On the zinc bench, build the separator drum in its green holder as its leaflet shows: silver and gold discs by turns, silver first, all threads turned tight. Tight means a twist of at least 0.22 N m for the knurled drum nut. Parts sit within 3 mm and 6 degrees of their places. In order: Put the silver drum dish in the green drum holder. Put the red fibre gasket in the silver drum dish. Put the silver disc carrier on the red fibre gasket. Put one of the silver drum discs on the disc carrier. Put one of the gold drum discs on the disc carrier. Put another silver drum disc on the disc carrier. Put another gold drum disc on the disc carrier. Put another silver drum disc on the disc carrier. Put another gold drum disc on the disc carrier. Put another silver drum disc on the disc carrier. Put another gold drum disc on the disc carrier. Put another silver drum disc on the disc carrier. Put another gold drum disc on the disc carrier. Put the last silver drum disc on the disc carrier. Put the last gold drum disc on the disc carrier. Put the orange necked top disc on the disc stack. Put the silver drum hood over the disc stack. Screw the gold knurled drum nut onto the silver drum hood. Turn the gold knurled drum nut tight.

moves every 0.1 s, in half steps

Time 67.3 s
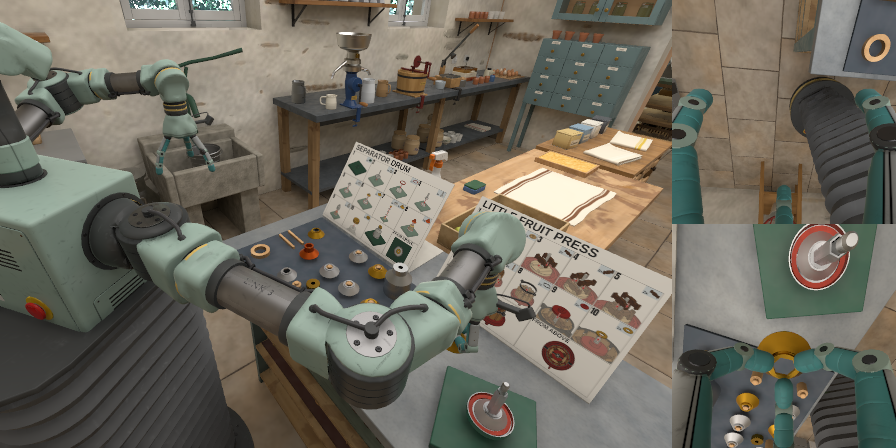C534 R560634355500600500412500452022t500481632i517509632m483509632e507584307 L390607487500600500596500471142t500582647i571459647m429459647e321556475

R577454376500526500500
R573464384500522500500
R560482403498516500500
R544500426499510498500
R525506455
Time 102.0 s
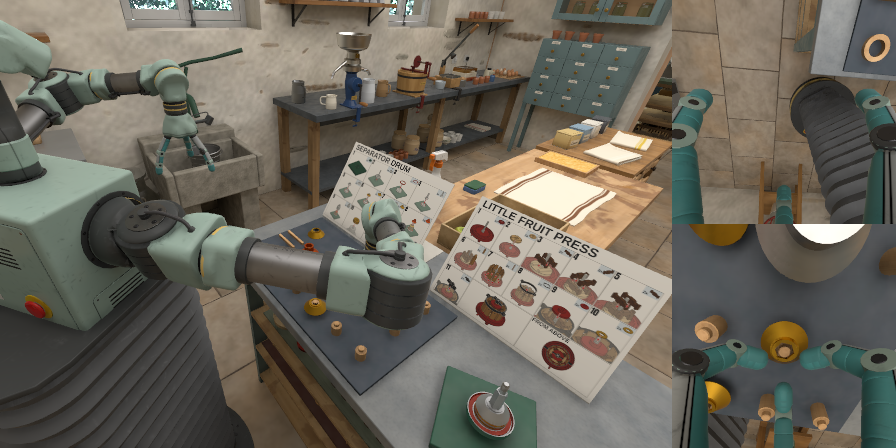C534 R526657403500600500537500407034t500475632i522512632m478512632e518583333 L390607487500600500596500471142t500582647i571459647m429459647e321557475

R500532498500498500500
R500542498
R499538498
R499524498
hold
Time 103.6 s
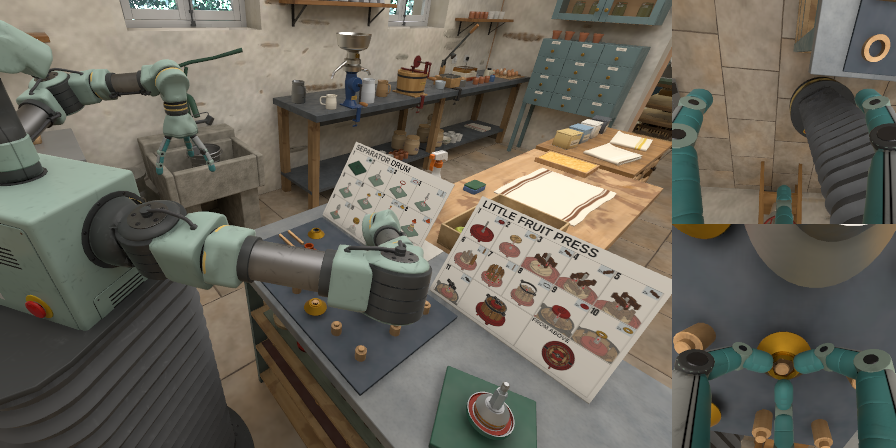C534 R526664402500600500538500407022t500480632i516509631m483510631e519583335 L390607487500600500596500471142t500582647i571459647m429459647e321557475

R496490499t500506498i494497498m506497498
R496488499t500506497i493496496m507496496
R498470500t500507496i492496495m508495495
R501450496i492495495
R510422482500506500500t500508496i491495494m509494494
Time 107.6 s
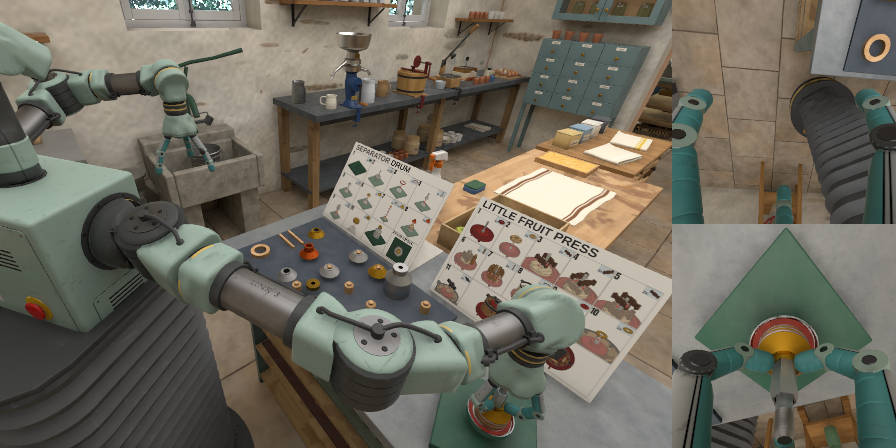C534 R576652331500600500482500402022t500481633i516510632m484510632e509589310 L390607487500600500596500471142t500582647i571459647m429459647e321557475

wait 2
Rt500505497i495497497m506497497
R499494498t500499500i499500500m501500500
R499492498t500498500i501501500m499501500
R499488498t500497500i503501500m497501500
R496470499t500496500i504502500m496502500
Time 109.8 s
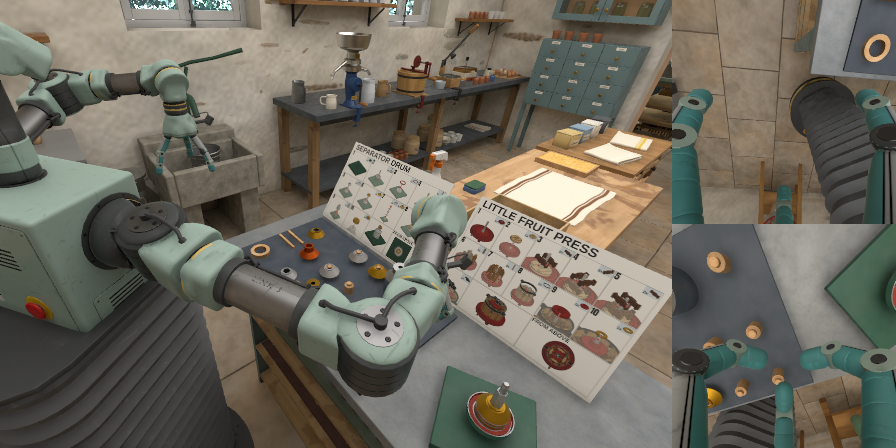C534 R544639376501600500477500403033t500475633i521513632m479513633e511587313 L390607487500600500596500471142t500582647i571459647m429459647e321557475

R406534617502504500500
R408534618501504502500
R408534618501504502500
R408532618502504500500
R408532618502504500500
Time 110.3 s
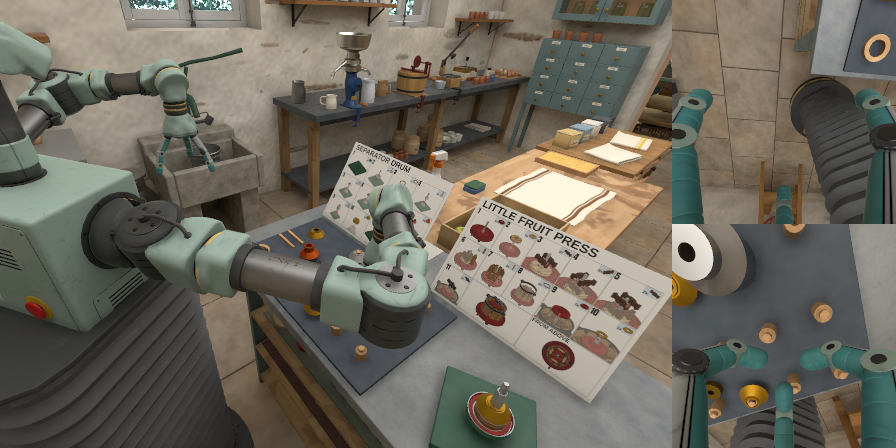C534 R527646399501600500474500403033t500475633i521513632m479513633e517584329 L390607487500600500596500471142t500582647i571459647m429459647e321557475

R406534617502504500500
R406534617502504500500
R407534615
R409532616502504500500
R412532611
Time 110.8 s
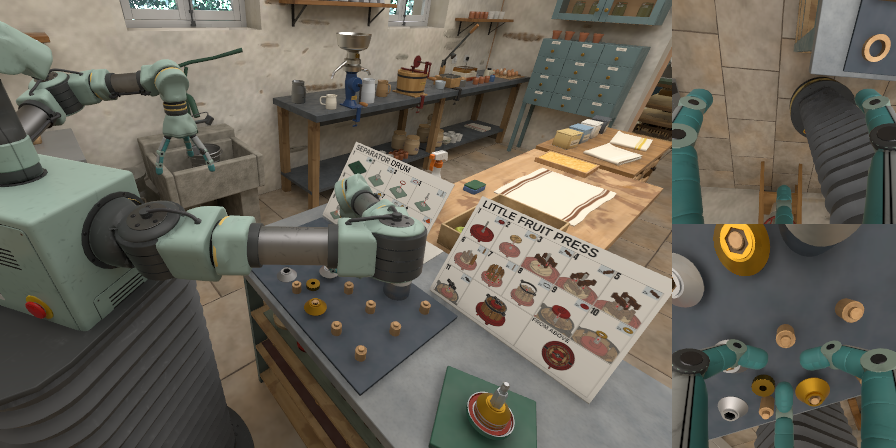C534 R510653423501600500472500404033t500475633i521513632m479513633e521579354 L390607487500600500596500471142t500582647i571459647m429459647e321557475

R424526595e489494625
R440520572
R463510545
hold
hold
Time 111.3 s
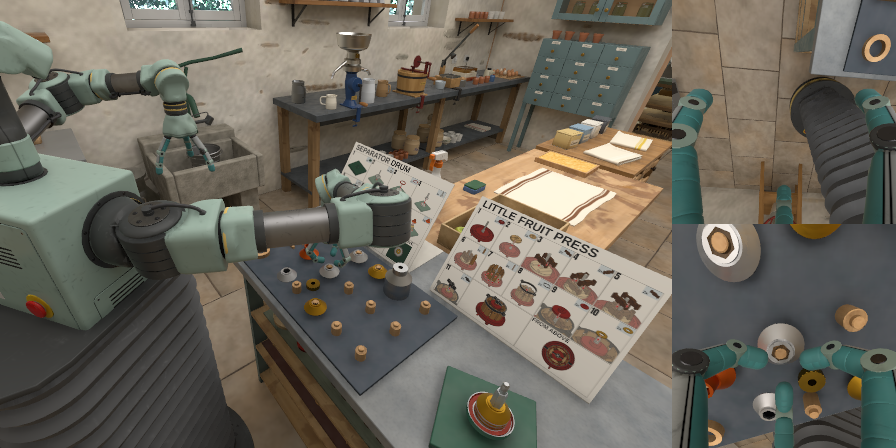C534 R499657437501600500471500404033t500475633i521513632m479513633e520578372 L390607487500600500596500471142t500582647i571459647m429459647e321557475

R496498501
hold
hold
R496516499
R496532499498500501500
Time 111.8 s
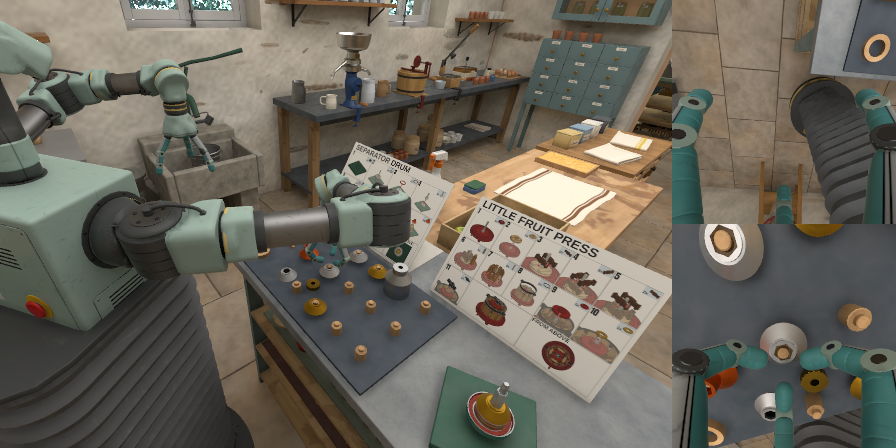C534 R499658437501600501471501404033t500475633i521513632m479513633e520579372 L390607487500600500596500471142t500582647i571459647m429459647e321557475

R496542499
R498538500
R497526497
hold
hold
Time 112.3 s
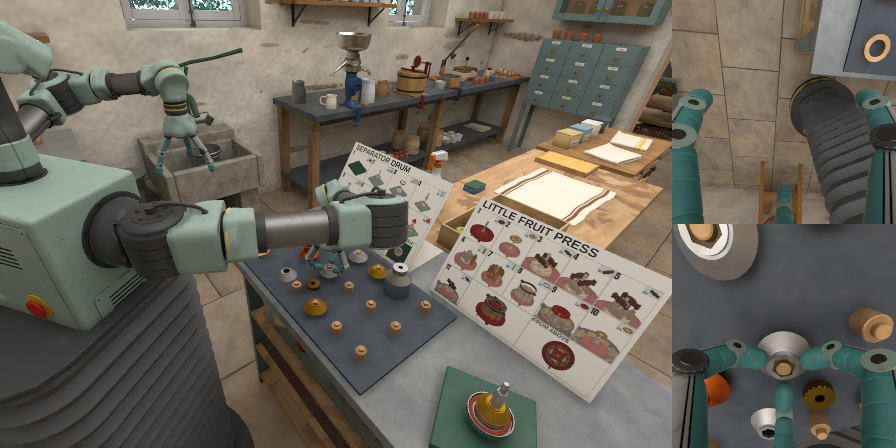C534 R499665437500600500471499404033t500475633i521513632m479513633e519582374 L390607487500600500596500471142t500582647i571459647m429459647e321557475

hold
hold
R498496500t500505500i497498501m503498500
Rt500512500i490494501m510494500
R498494500t500506500i495497500m505497500
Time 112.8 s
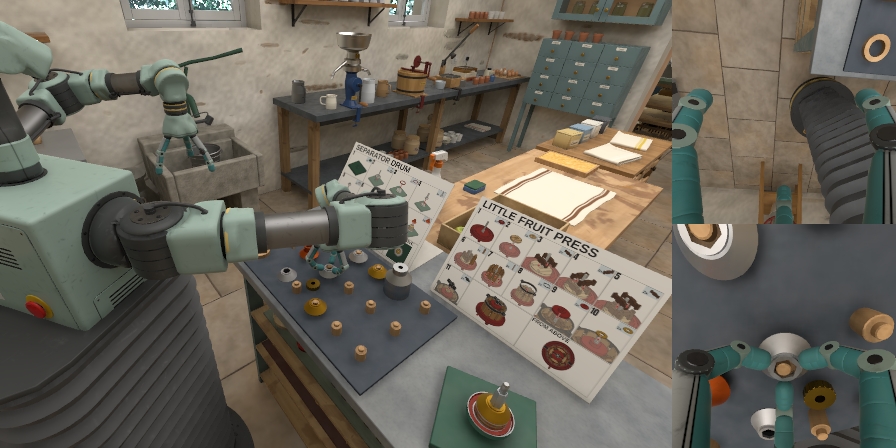C534 R499665437500600500471500404030t500478633i520512634m480512633e519582374 L390607487500600500596500471142t500582647i571459647m429459647e321557475

Rt500502497i496497496m504497496
R499498498t500501496i496496494m504497495
hold
R498494500t500503499i497498499m503498499
R497492497i496498499
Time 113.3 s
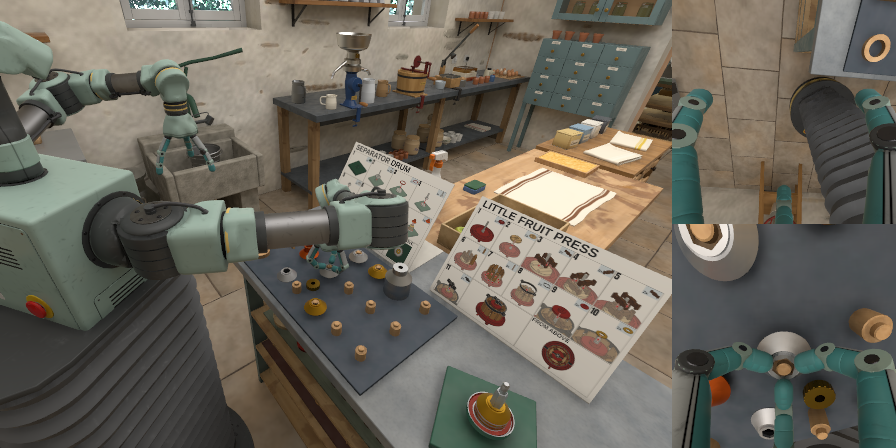C534 R499664437500600500471499404023t500480631i517510631m484509631e519582374 L390607487500600500596500471142t500582647i571459647m429459647e321557475

R497490497t500504499m504498499
R497486497t500505498i495497497m506497497
R498470500t500506497i494496496m507496496
R501448496i493496496
R513420479500504498500t500507496i492495495m508495495
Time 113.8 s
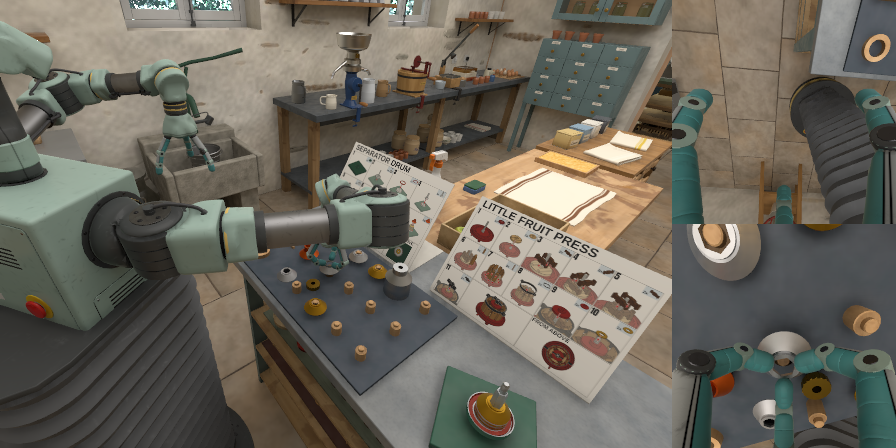C534 R499659437500600500471500404022t500481632i517510631m484510631e519580373 L390607487500600500596500471142t500582647i571459647m429459647e321557475

R530404454500506498500i491495495m509495495
R551406424500508500500t500508496m510494494
R569422399500510500500i490494494
R579442383500512500500
R585456378500514500500
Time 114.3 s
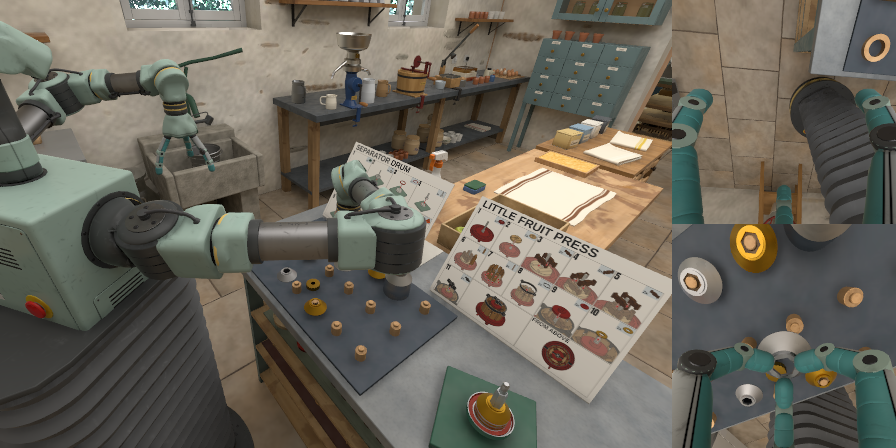C534 R511644421500600501465501406022t500481632i517510632m484510632e521577354 L390607487500600500596500471142t500582647i571459647m429459647e321557475

R587464375500514500500
R587468375500514500500
R588470373498514500500
R588470373498516500500e471540396
R588470373498516500500e470538409
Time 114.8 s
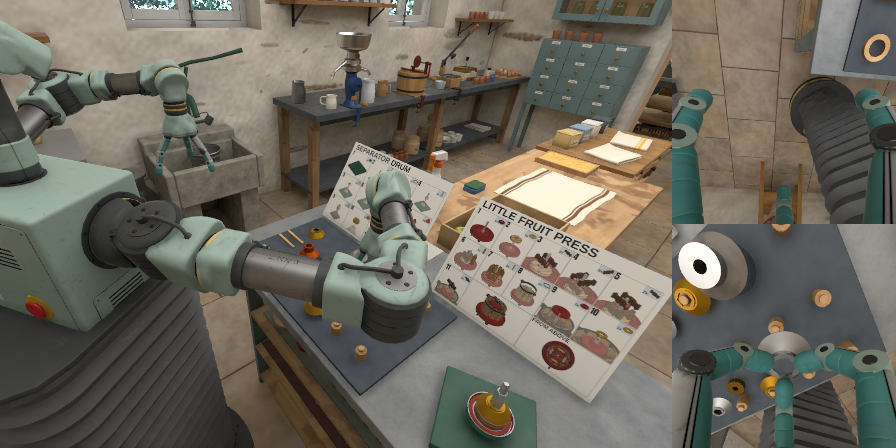C534 R528638397500600501456501410022t500481633i517510632m484510632e517584329 L390607487500600500596500471142t500582647i571459647m429459647e321557475

R588470373498516500500e470536421
R588470373499516498500
R588470373499516498500
R588470373499516498500
R588470373498516500500
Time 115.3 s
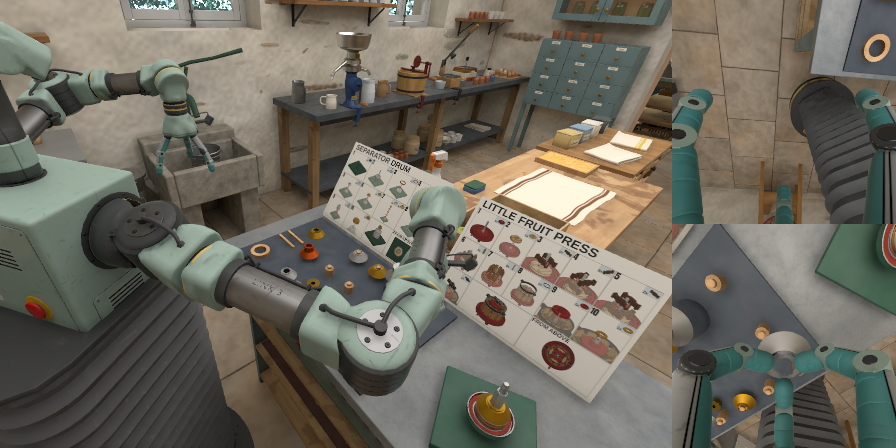C534 R546633372500600501447501415022t500481633i517510632m484510632e511589313 L390607487500600500596500471142t500582647i571459647m429459647e321557475

R590470373500516500500
R590470373500514500500
R590472373500514498500
R588472373499512498500e495462486
R588478373499512498500
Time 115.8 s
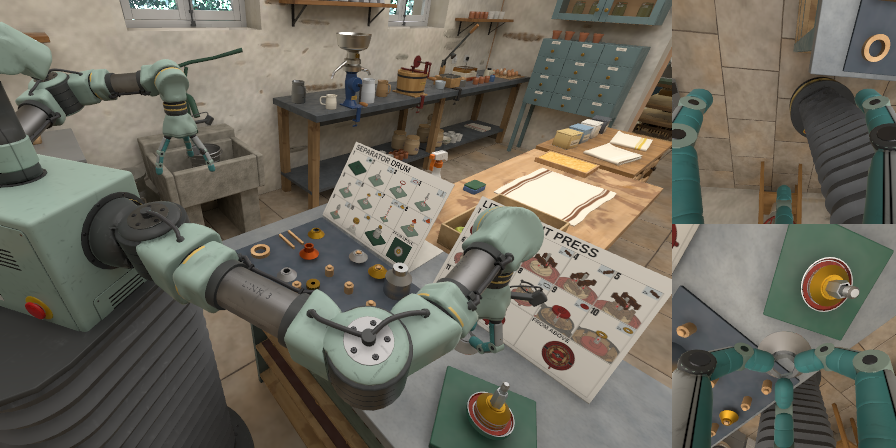C534 R564628348500600501439501421022t500481633i517510632m484509632e507585307 L390607487500600500596500471142t500582647i571459647m429459647e321557475

R584486380499510498500
R569500401499508498500
R551514426
R529514456
hold
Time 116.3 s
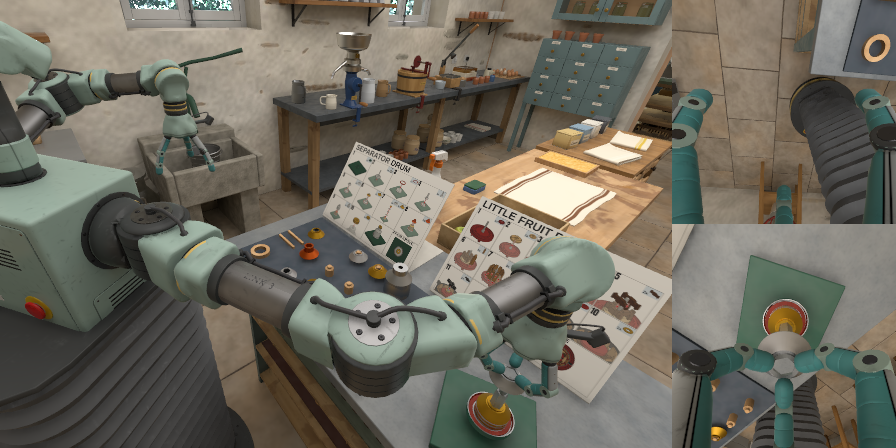C534 R575630331500600501435501424022t500481633i517510632m484509632e508581309 L390607487500600500596500471142t500582647i571459647m429459647e321557475

hold
hold
hold
R496518499
R498540500
R498564500
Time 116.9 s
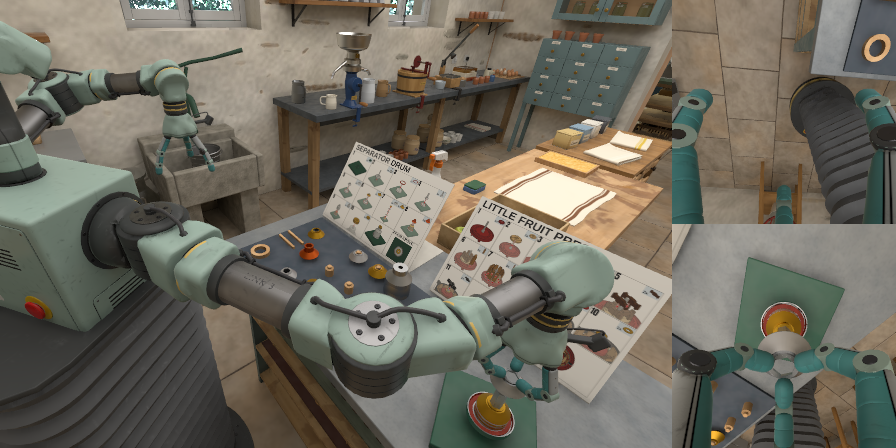C534 R576632331501600500436501424022t500481633i517510632m484509632e508582309 L390607487500600500596500471142t500582647i571459647m429459647e321557476

R498576500e503538505
R496580499
R496578499
R496564499
R496550499
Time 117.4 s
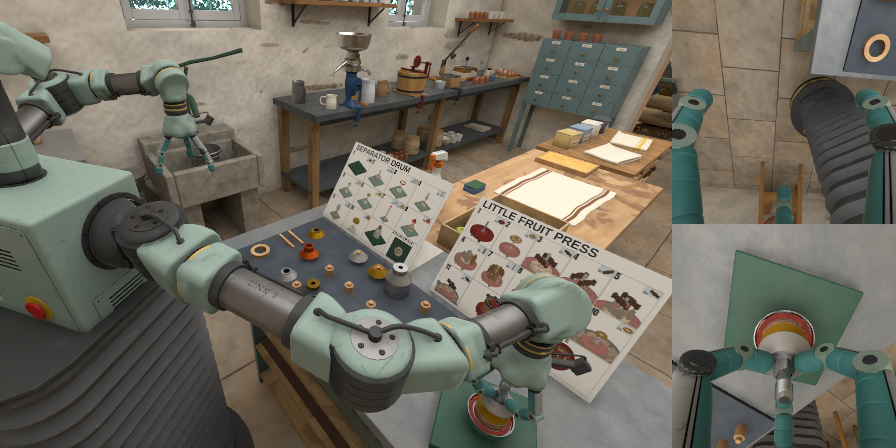C534 R576648331501600500436500424022t500481633i517510632m484509632e508588308 L390607487500600500596500471142t500582647i571459647m429459647e321557475

R496530499
hold
hold
hold
hold
R499494498t500504498i495497498m506497497
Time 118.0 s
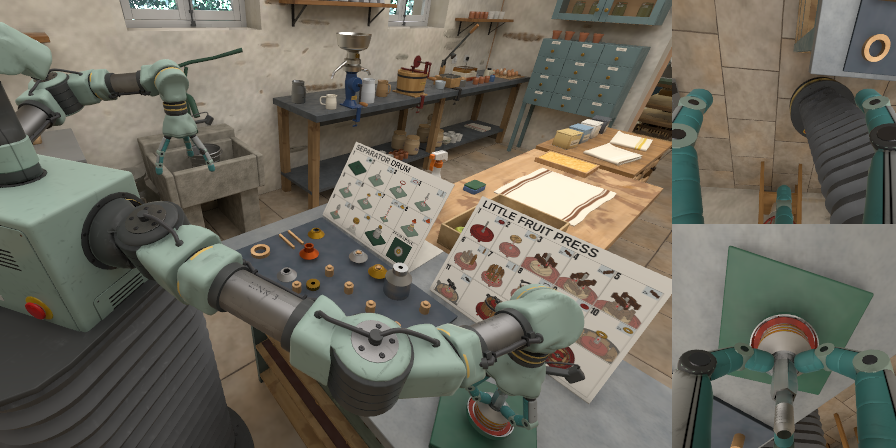C534 R576652331501600500435501424022t500481633i517510632m484509632e508590308 L390607487500600500596500471142t500582647i571459647m429459647e321557475

Rt500500499i499500500m501500500
R499492498t500498500i501501500m499501500
R498488500t500497500i503502500m497502500
R496470499t500495501i504502500m496502500
R496446499t500495500i504502500m496502500
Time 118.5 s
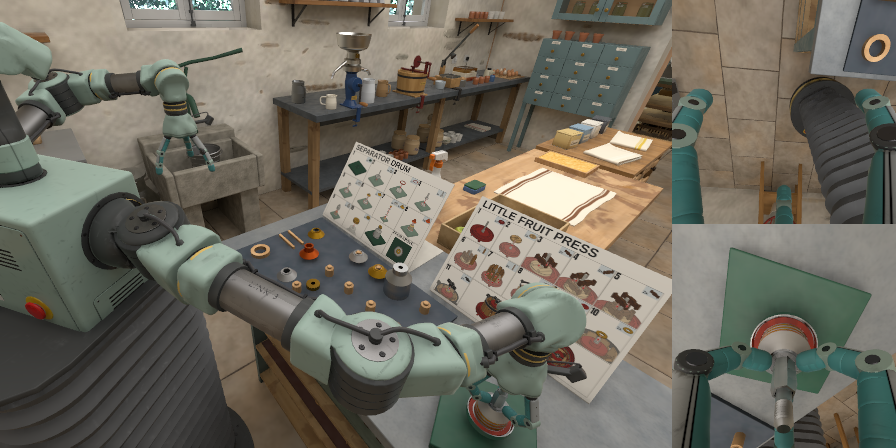C534 R576650331501600500435501424027t500478633i519511632m482511632e508589308 L390607487500600500596500471142t500582647i571459647m429459647e321557475

R494410501500498500500e505470503
R488388505e502462500
R458404531e495472486
R424438558500496500500e482494471
R397478578
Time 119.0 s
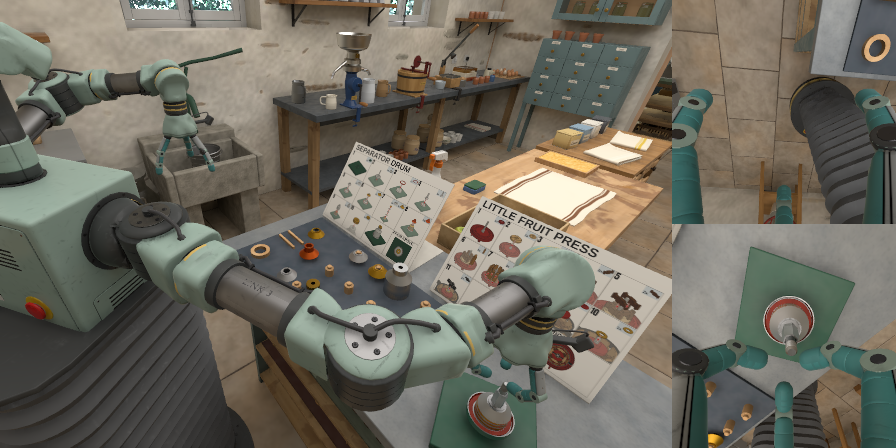C534 R573635333501600500436501423033t500475632i521512632m479512632e506584306 L390607487500600500596500471142t500582647i571459647m429459647e321557475

R384506590
R379522592501496502500
R377532594501496502500e490534489
R377534594501496502500e496534499
R376536596501496502500e502536509
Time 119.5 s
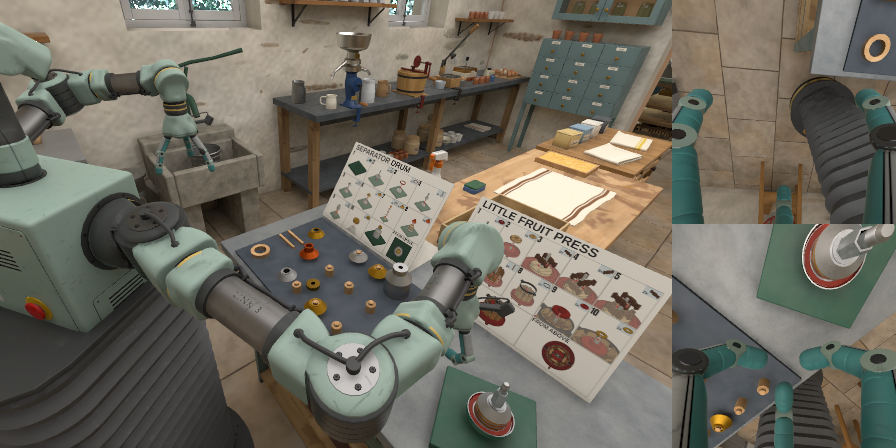C534 R549638353501600500438501421033t500475632i521512632m479512632e502589300 L390607487500600500596500471142t500582647i571459647m429459647e321557475

R378536596501496502500e508528516
R378536596501494502500e516528528
R379536594e521524534
R379534594501496502500e528518546
R379534592502496500500e533514559
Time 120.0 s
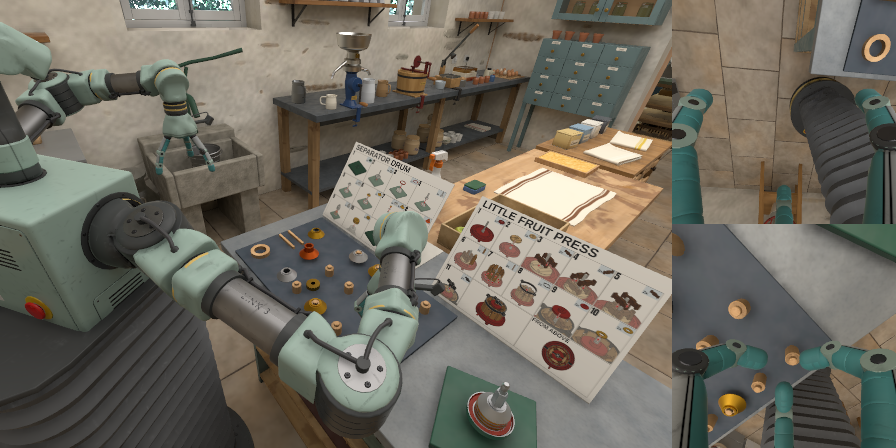C534 R527645372501600500441501419033t500475632i521512632m479512632e505594305 L390607487500600500596500471142t500582647i571459647m429459647e321557475

R379534592502496500500
R379534592502496500500
R379532592501496502500
R382532591e558434619
R385530586
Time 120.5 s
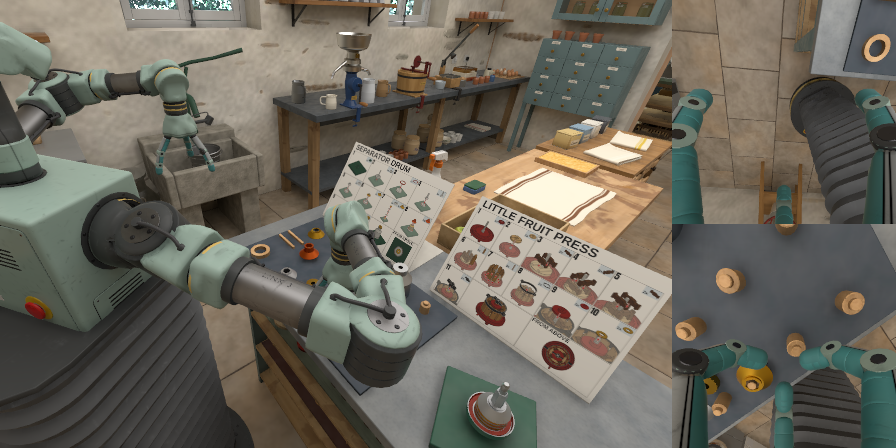C534 R504652391501600500443501418033t500475632i521512632m479512632e514591321 L390607487500600500596500471142t500582647i571459647m429459647e321557475

R400528573501498502500
R419522557
R448514535
R471506518
hold
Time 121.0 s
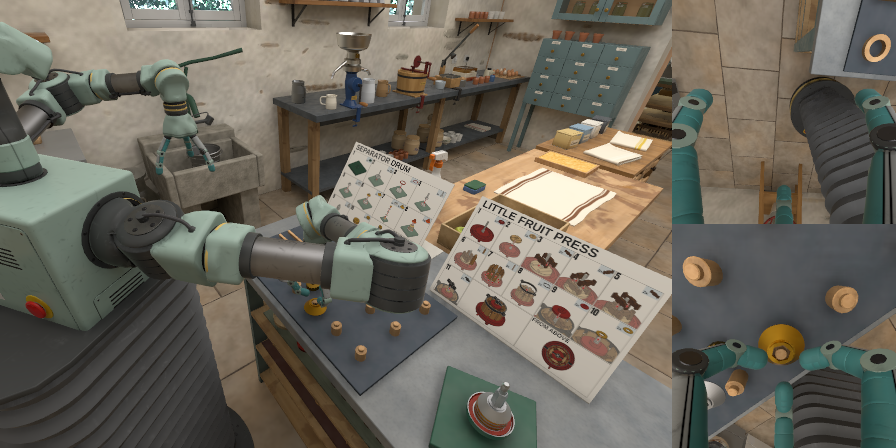C534 R490657402500600500444500417033t500475632i521512632m479512632e520582340 L390607487500600500596500471142t500582647i571459647m429459647e321557475

hold
hold
hold
hold
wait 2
R500496498
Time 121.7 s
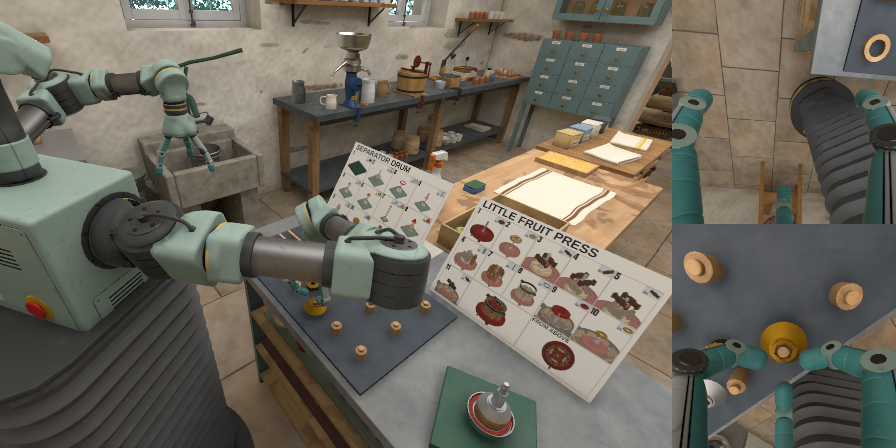C534 R490657402500600501444501417033t500475632i521512632m479512632e520582340 L390607487500600500596500471142t500582647i571459647m429459647e321557475

hold
hold
hold
R496516499498498500500
R494534499
R494544499
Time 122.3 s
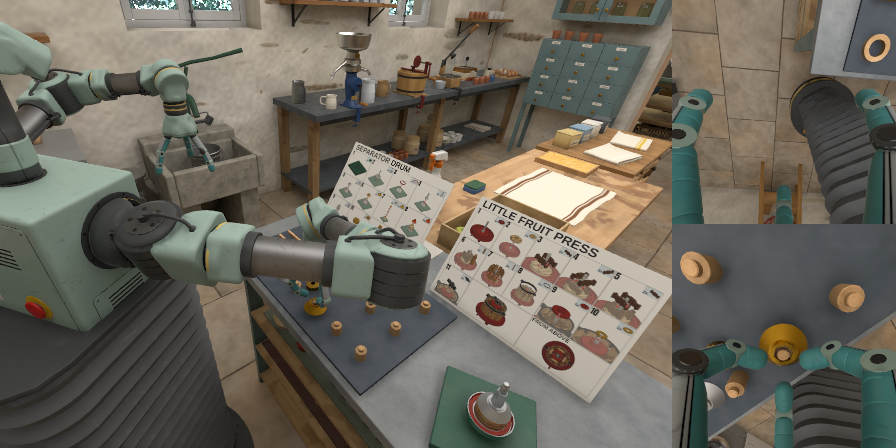C534 R490659402500600500444500417033t500475632i521512632m479512632e520582341 L390607487500600500596500471142t500582647i571459647m429459647e321557475

R496542499
R497528497
hold
hold
hold
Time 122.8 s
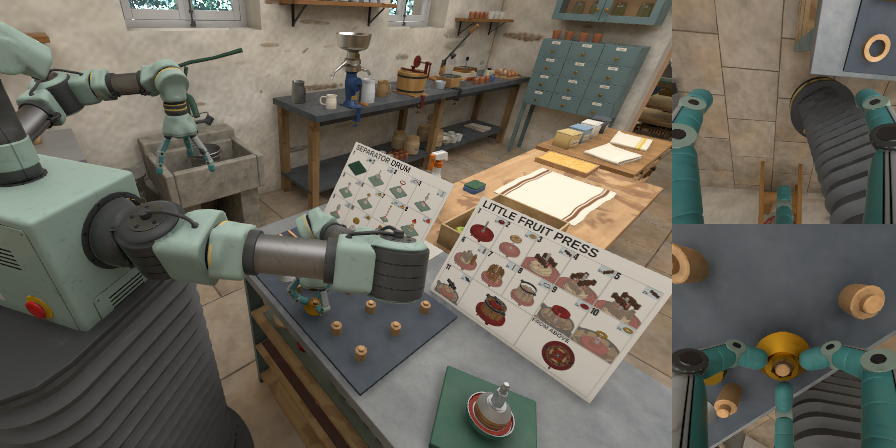C534 R490665402500600500444500417033t500475632i521512632m479512632e520582343 L390607487500600500596500471142t500582647i571459647m429459647e321557475

hold
R498496500t500509500i493496500m507496500
Rt500502500i499499500m501499500
R498494500t500504498i496497498m504498498
R498496500m504497497
R498494500t500504499i496497498m504497498
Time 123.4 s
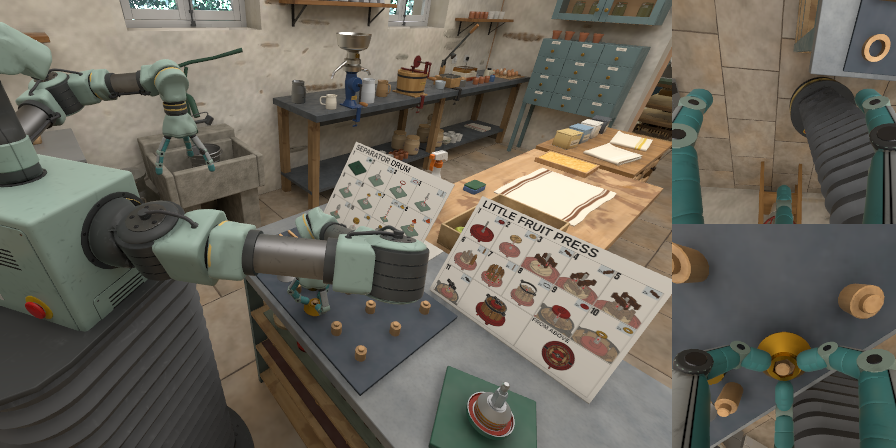C534 R490665402500600500444500417027t500478631i518511632m482511631e520582343 L390607487500600500596500471142t500582647i571459647m429459647e321557475

Ri497498499
R498492500t500502500i497499499m502499499
Rt500503499i497498499m503498499
R499492498t500504498i496497498m504498498
R499488498i495497497m505497497
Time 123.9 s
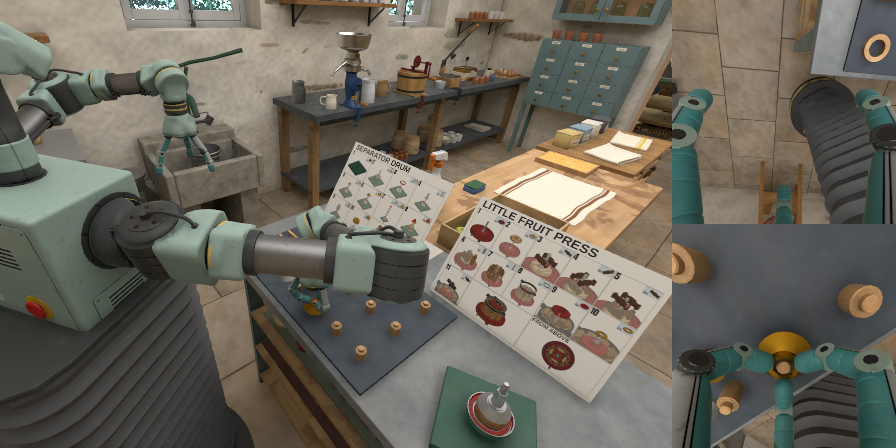C534 R490664402500600500444500417022t500481632i517510631m484509631e520582343 L390607487500600500596500471142t500582647i571459647m429459647e321557475

R497470497t500505498i493496497m506496497
R499448498t500506497i493496496m507496496
R509416490i492495496m508496496
R524394477500502498500t500507496i491495495m509495495
R550390456i491495494m509495494
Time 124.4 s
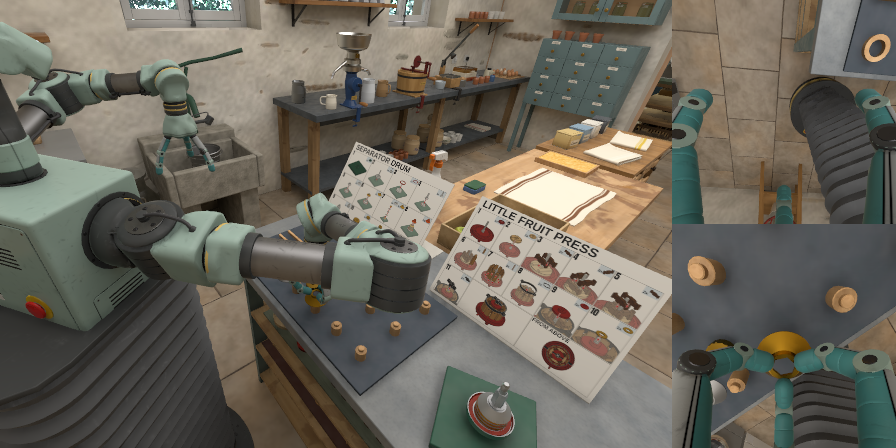C534 R491653401500600500444500417022t500481632i517510632m484509632e519582338 L390607487500600500596500471142t500582647i571459647m429459647e321557475

R571400437500504500500t500508495i490494493m510494493
R591422421
R602440409500504500500
R609456405498504500500
R612466401498504500500
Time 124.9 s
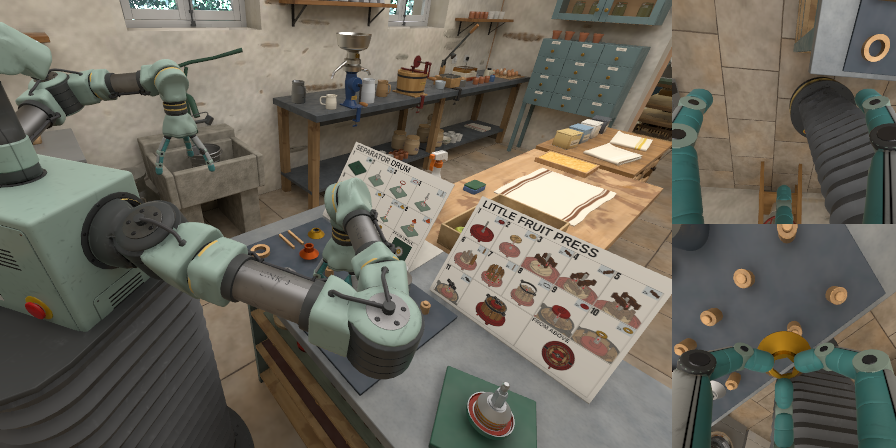C534 R508638387500600501442501418022t500481632i517510632m484509632e512589317 L390607487500600500596500471142t500582647i571459647m429459647e321557475

R614470402498504500500
R616474400499506498500
R616474400e468490445
R617474398499506498500e475486459
R616472400e482480471
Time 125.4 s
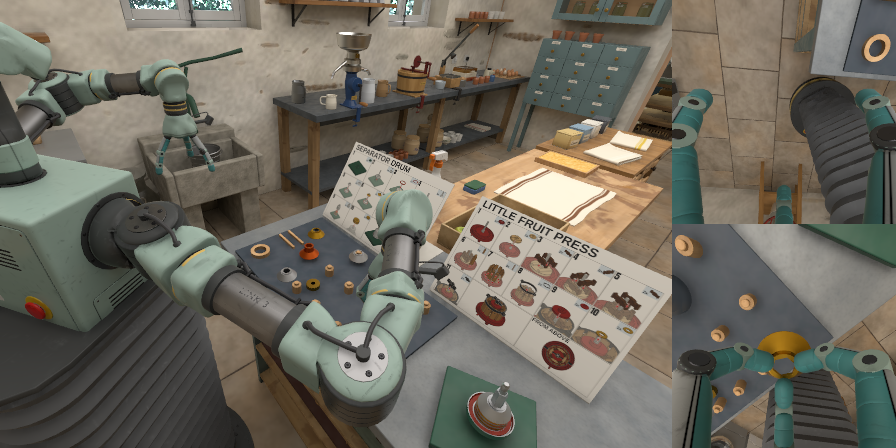C534 R531634368500600501440501420022t500481632i517510632m484509632e505589304 L390607487500600500596500471142t500582647i571459647m429459647e321557475

R616472400499504498500e487476478
R616472402499504498500e498474493
R614474402499504498500
R614476402499504498500
R614478402500504498500
